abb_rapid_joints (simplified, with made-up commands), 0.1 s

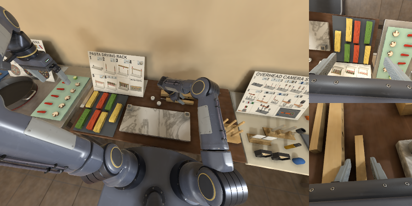R joints -13 80 15 59 -72 92 -35, 566 -124 28, -2 -71 -71, -100 2 0, 44. L joints 23 2 -10 76 -16 90 -35, 329 501 373, 0 0 -100, 0 100 0, 110. Torso joints 529. Base. Camera 43 13 731, 55 9 -83, 16 -99 0
T_ROB_R: MoveAbsJ [-13.0,80.2,15.1,58.6,-71.6,91.8,-35.1], v10, fine, tool0;
T_ROB_R: g_MoveTo 44.0;
T_ROB_L: MoveAbsJ [23.4,2.0,-9.9,76.3,-16.3,90.4,-34.9], v10, fine, tool0;
T_ROB_L: g_MoveTo 110.0;
Set_torso [529.1];
Set_base [0.0,0.0,0.0];

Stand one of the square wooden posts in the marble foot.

T_ROB_R: MoveAbsJ [-12.1,80.2,14.7,59.4,-72.0,90.7,-34.8], v80, fine, tool0;
T_ROB_L: MoveAbsJ [23.4,1.9,-9.9,76.4,-16.3,90.4,-34.9], v10, fine, tool0;
Set_base [0.3,-0.1,0.0];
